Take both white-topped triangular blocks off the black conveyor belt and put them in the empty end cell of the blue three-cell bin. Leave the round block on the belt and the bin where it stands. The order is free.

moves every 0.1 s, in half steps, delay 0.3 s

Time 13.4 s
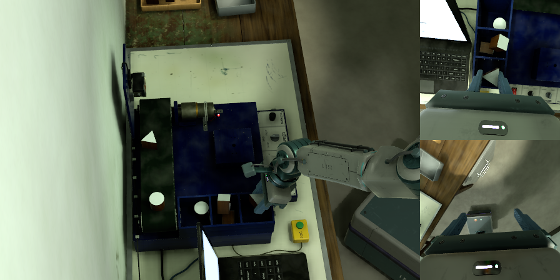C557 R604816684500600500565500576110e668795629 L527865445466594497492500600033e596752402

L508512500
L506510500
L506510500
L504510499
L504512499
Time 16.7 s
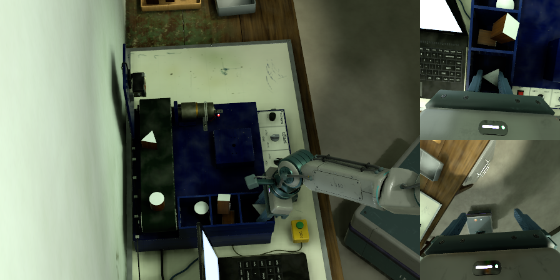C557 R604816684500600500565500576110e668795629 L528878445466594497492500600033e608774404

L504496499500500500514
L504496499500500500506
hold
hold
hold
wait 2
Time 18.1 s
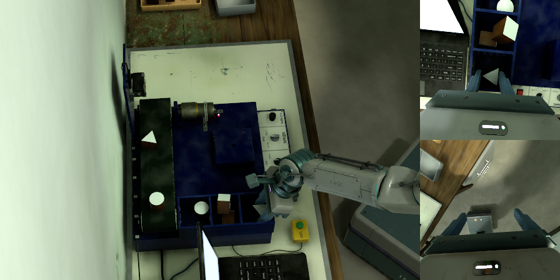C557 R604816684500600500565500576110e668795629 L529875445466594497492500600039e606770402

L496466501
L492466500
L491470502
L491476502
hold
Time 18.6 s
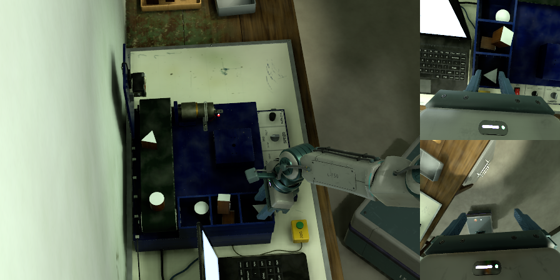C557 R604816684500600500565500576110e668795629 L528869445466594497492500600039e599757401

hold
hold
L504496499
hold
L499494502500502500500
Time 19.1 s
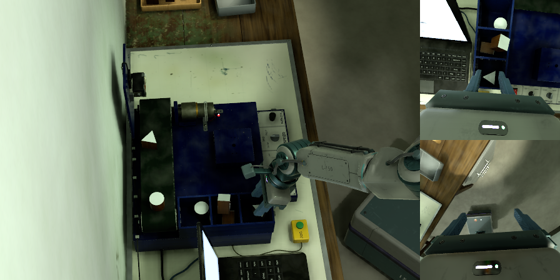C557 R604816684500600500565500576110e668795629 L526866445466594497492500600039e596753402

L494488507
L486482513499502502500
L482480522499504502500
L479478530501504502503
L477478537501504502500
L474478543501506502500
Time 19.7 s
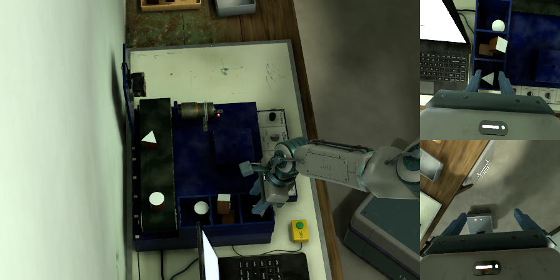C557 R604816684500600500565500576110e668795629 L525864446466594498493500600039e596753402

L472478548499506502500
L467478553499506504505
L465478559499506504500
L460478562501508504500
L453478564501508504500
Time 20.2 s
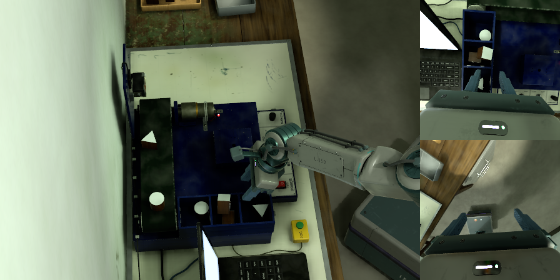C557 R604816684500600500565500576110e668795629 L518860455465594499497500600044e597763405

L448480562501508504503
L445480564501508504500
L441482563501508504500
L437482562501508504500
L434484559501508504504
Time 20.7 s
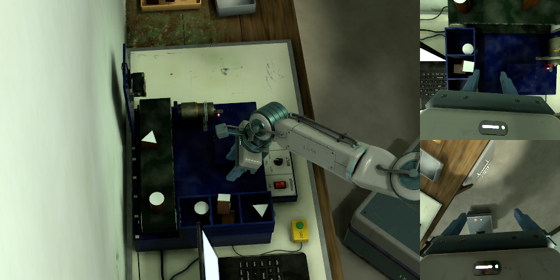C557 R604816684500600500565500576110e668795629 L508857468463593501502499600047e598780413

L429486555499508504500
L428488549499508504500
L428490542499508504500
L428490536501508504503
L429492532501508504500
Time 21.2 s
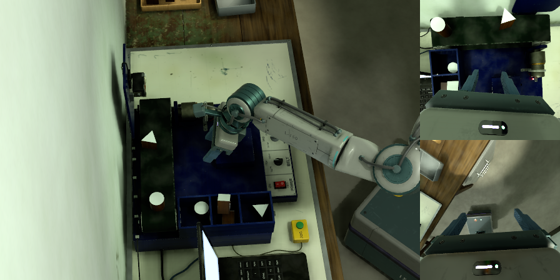C557 R604816684500600500565500576110e668795629 L496855478461592504508499600051e594792426

L430492528501508504500
L433496525499508504500
L438498522499506504500
L441500517499506504500
L447502512501504504503
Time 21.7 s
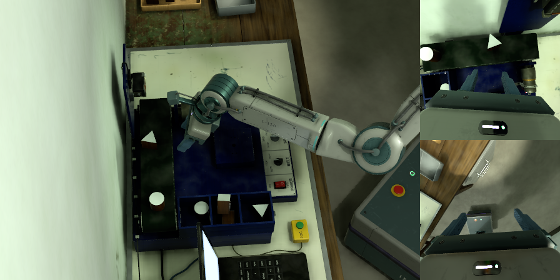C557 R604816684500600500565500576110e668795629 L480854485459591506513499599054e587798443

L452500509501504504500
L461502508501504502500
L467500507499504502500
L476500506
hold
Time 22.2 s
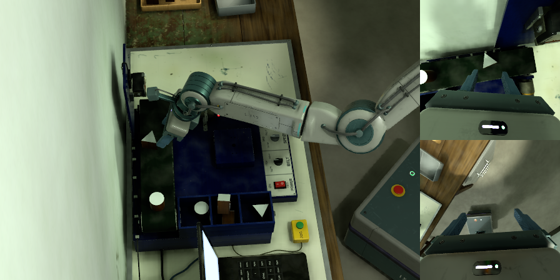C557 R604816684500600500565500576110e668795629 L468855488458590508517499599054e579798456

hold
hold
hold
hold
hold
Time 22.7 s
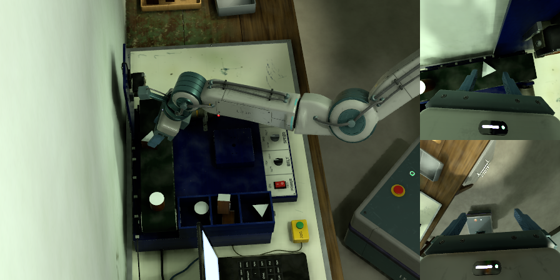C557 R604816684500600500565500576110e668795629 L464856489458590508519500598057e575796462

L500502500
L498508501
L493514502
L489518503500500500497
L487522503
L489524503
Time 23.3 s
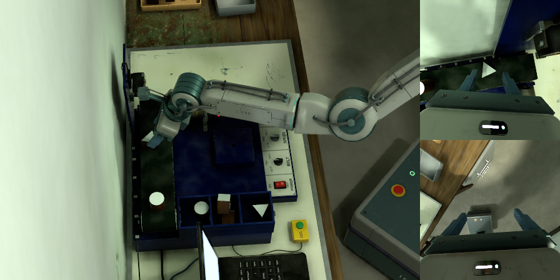C557 R604816684500600500565500576110e668795629 L464857489457590508519500598057e575796462

L491520504
L493516502
hold
L502502499
hold
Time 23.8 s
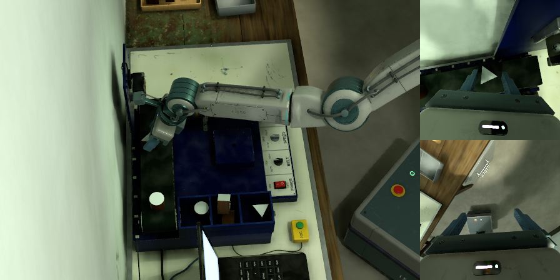C557 R604816684500600500565500576110e668795629 L461862490458590508519500598054e572794468

L504496499
L504496499499500502496
hold
hold
L502496501500500500500
L502496501500500500496
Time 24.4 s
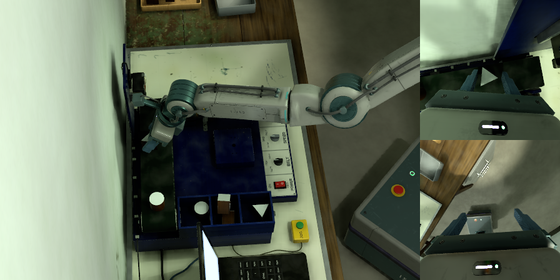C557 R604816684500600500565500576110e668795629 L460863489457590508519500598054e572794470

hold
L504494501500500500496
hold
L504494499500500500496
hold
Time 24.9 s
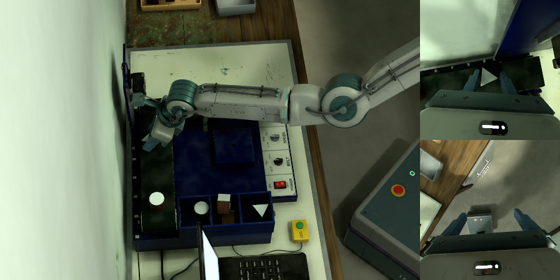C557 R604816684500600500565500576110e668795629 L460863489457590508519500598042e572794470

L504496499500500500496
hold
L504496501500500500496
hold
L504496501500500500496
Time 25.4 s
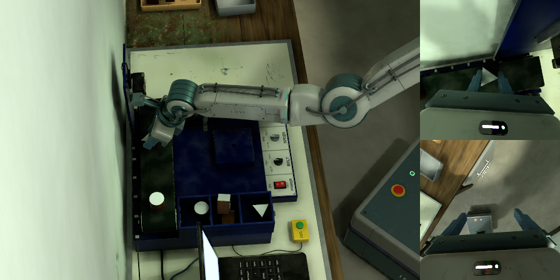C557 R604816684500600500565500576110e668795629 L460863489457590508519500598034e572794470

hold
L504496501500500500505
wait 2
L506486500
L509476498
L516466496
L520466495
L527470493
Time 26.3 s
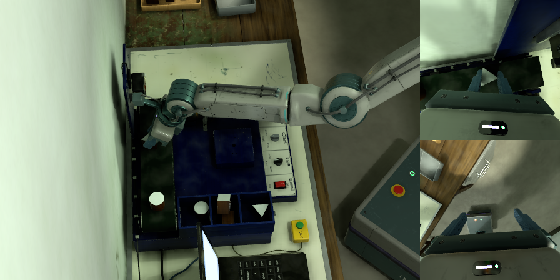C557 R604816684500600500565500576110e668795629 L460862490458590508519500598033e572794469

L531474494
L533480495
L535484495
L535488493
L537490494502498501500
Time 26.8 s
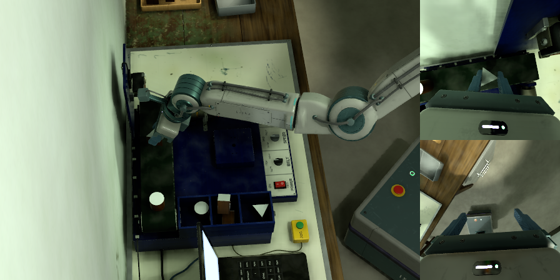C557 R604816684500600500565500576110e668795629 L464857489457590508519500598033e575796463

L541492493502496501500
L546494490500494500500
L553494488500494500500
L561494484500494500500
L567494481500494500500
